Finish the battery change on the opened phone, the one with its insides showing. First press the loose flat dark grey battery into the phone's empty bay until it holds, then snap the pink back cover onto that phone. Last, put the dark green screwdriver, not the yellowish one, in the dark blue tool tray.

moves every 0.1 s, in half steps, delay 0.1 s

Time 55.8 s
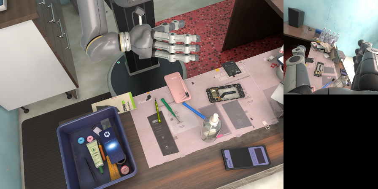C559 R519640385599507511512465407152t500408676i530590678m500590678r470590678e458551428

hold
Ri500503499r500503499
Ri500513494r500513494
Ri500520490r500520490
Ri500527483r500527483
Ri500521485r500521485
Ri500513490r500513490
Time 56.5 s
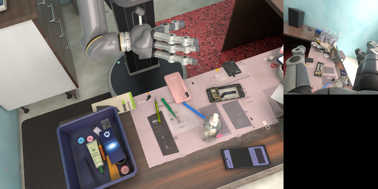C559 R519640385599507511512465407152t500407676i530615665m500590678r470615665e458551428

Ri500507494r500507494
hold
Rt500501500m500499500
R508510505491500505500t500509500m500491500
R525526514480502514500t500512500i500502498m500488500r500502498
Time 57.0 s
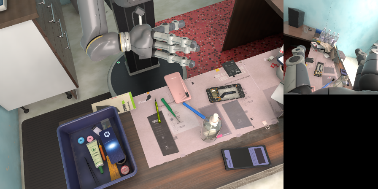C559 R519640385599508511513464407152t500408676i530622659m500589678r470622659e458551428

R543544522466502524500t500511499m500489499
R557560531452500532500t500509499m500490499
R563568535446498538500t500507500m500489500
R566570537445496541500t500507500m500488500
R566572537446492543500t500507500m500488500
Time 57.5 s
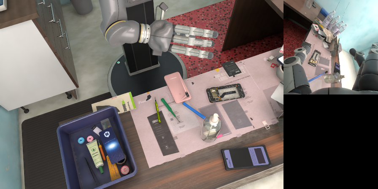C559 R533656392593536503526436428122t500424676i530622660m500569678r470622660e468545435

R566572537447490544500t500507500m500488500
R562568534451488545500t500508500m500488500
R558562533457488543500t500508499m500488500
R550552528463488536500t500509499m500488500
R531534520475492525500t500509500m500488500
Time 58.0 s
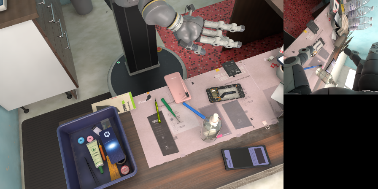C559 R550675401574566489560427466092t500435676i530622660m500550678r470622660e482539444

R515516511488496513500t500510500m500495500
R508508505493498509500t500510500m500495500
R508508505494498507500t500510500
R510510505494498507500t500511500m500497500
R510510505494498507500t500502500m500499500
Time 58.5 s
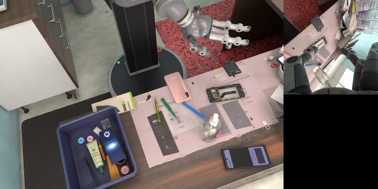C559 R554680403567573485569431476069t500449676i530622660m500541678r470622660e488539447

R508508503494496507500t500506499i500501499m500487498r500501499
R508508505494496507500t500504500i500503497m500499500r500503497
R508510505494498507500t500505500
R508510505494498507500m500501500
R508510505494498507500t500503500i500505496m500503500r500505496
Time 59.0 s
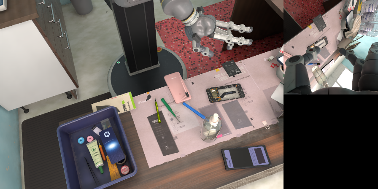C559 R556683404563576482574435482059t500456676i530621660m500538678r470621660e492539447

R509512507496498506500m500502500e529502508
R507514508496498506500i500503497r500503497e548504518
R508512505494496507500e557504529
R510508505492496507500e557504536
R512508504493496509500e558504538
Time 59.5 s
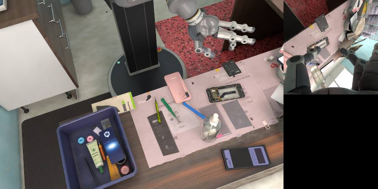C559 R559686406559578480578439487058t500458676i530625657m500539678r470625657e501540451

R513512506493496509500e560508539
R514514508491496510500e560510539
R514514508491496510500e556512538
R513512506491496510500e549512539
R513514506492496512500e545514538
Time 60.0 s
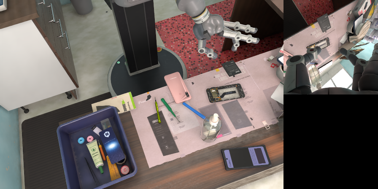C559 R562690408553582477583445495058t500458676i530625657m500539678r470625657e517542461

R514514508492496512500e542514537
R514516508491496510500e542516535
R514516508491494510500e539518534
R516516509492494512500e538518537
R529530514485488521500e556530555
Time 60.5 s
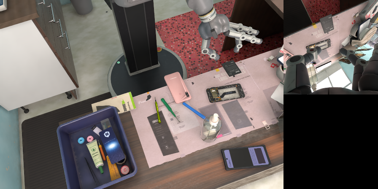C559 R566694409545585473589454503058t500458676i530625657m500539678r470625657e528546470

R544550526477482535500e576550580
R557564531474478544500e586568595
R562574534474476549500e586584595
R551576527477478541500e574588574
R530570516486488525500e560582554
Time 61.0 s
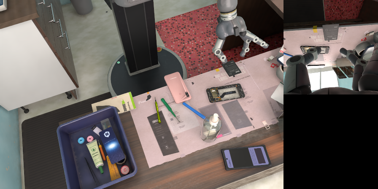C559 R579710416520590462596490527058t500458676i530625657m500539678r470625657e548561490

R511552506493496509500e543566539
R501526502e520536524
Re506512510
Re501502504
Re501500502
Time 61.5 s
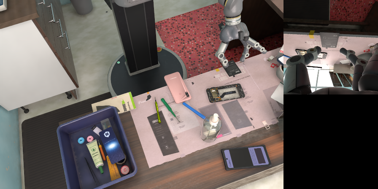C559 R581719417515590458595499531058t500458676i530625657m500539678r470625657e557574498

Re500500500
Re500500500
R500508500
R500526500e518534514
R500538500e524550523
R500534500e521550526
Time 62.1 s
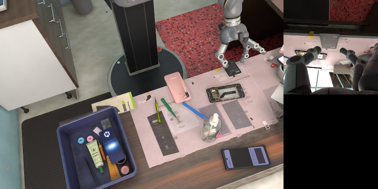C559 R581722417515590458595499531058t500458676i530625657m500539678r470625657e559577499

R500522500500500500500e514536520
R500510500e507518508
Rt500503500m500497500e503508503
Rt500511500m500489500
Rt500511500m500488500
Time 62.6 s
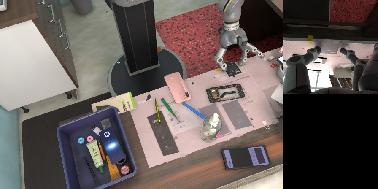C559 R581727417514590458595500531057t500458675i530625657m500539678r470625657e562584502

Rt500512500m500488500
Rt500512500m500495500
Rt500502499m500497499
Rt500507497i500495505m500487495r500495505
Rt500514495i500493506m500476491r500493506
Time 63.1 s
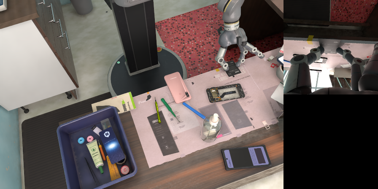C559 R581726417514590458595500531036t500468676i530625657m500527678r470625657e562584502

Rt500518494i500493506m500473489r500493506
Ri500492506r500492506
Ri500492506r500492506
Ri500492506r500492506
Ri500492505r500492505
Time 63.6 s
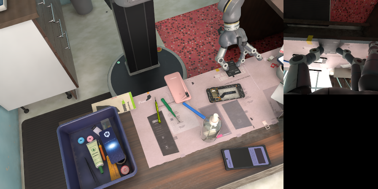C559 R581727417514590458595500531036t500466675i530614666m500526678r470614666e562584502

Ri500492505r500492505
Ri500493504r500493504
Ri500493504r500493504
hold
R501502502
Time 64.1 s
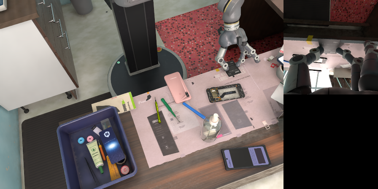C559 R581727417514590458595500531036t500466675i530604672m500526678r470603673e562584503

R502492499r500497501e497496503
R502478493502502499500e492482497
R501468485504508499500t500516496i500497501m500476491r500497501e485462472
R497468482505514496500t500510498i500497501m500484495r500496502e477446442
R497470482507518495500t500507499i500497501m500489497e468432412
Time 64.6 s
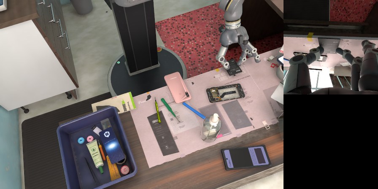C559 R581723416514590459596498529036t500466675i530599675m500526678r470597675e560580501

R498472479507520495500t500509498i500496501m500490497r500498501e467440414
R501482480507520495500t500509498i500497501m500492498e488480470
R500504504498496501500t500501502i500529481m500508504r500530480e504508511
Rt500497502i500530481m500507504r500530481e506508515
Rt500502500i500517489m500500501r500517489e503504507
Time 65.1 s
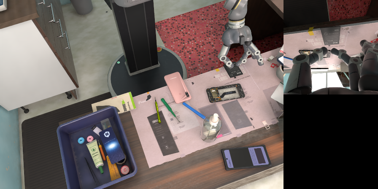C559 R581718412512591461599494516010t500478673i530602673m500512674r470602673e555571488

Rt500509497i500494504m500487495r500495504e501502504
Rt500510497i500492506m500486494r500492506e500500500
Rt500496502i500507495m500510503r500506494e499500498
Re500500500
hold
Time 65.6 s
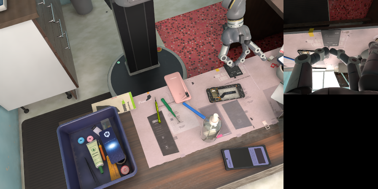C559 R581718413513591460598495520003t500483673i530617663m500509673r470616664e556571489

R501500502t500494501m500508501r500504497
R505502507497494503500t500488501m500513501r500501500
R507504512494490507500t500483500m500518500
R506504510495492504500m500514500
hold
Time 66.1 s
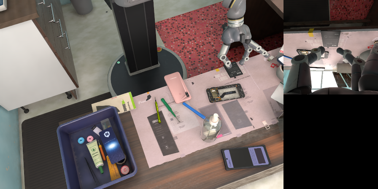C559 R582719414512590459597498524041t500467676i530624658m500532678r470625657e556572491

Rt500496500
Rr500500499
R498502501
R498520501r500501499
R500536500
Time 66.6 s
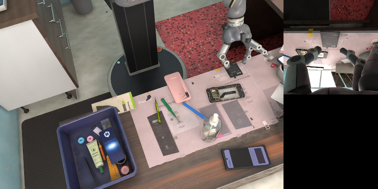C559 R582719415512590458597499525057t500459676i530624658m500539678r470623658e557574495

R502536499
R502528499
R500514500
hold
R500504500t500508500m500492500
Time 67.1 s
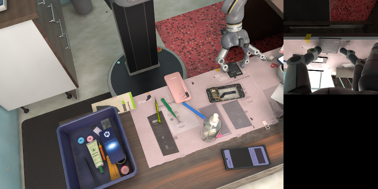C559 R582726415512590458597499525057t500459676i530624658m500540678r470625657e562584500

Rt500512500m500488500
Rt500512500m500488500
Rt500512500m500489500
Rt500503499m500496499
Rt500508497i500498502m500487495r500495505
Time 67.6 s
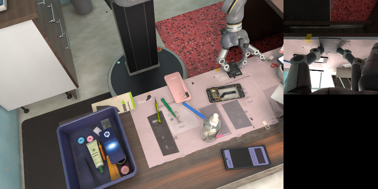C559 R582726415512590458597499525036t500468676i530624658m500528678r470625657e562584500

Rt500515494i500494505m500476490r500493506
Rt500518494i500491508m500472489r500493506
Ri500491507m500473489r500492506
Ri500492506r500492506
Ri500494504r500492506
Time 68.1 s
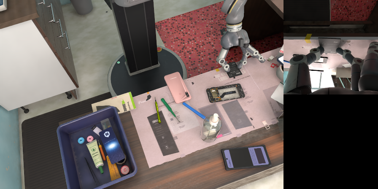C559 R582727415512590458597499525036t500467675i530615665m500527678r470617664e562584500

Rr500492505
Ri500499500r500492505
Rr500493504
Rr500493504
hold
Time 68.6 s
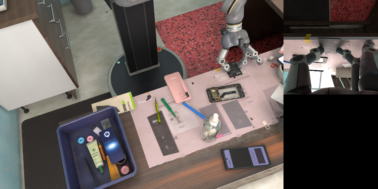C559 R582726415512590458597498525036t500467675i530606671m500527678r470605672e562584501

hold
R500490496r500497501e493480481
R502478493e484462465
R498474488502506499500e480452454
R496476489504510499500t500513497i500504497m500480493r500496501e474446428
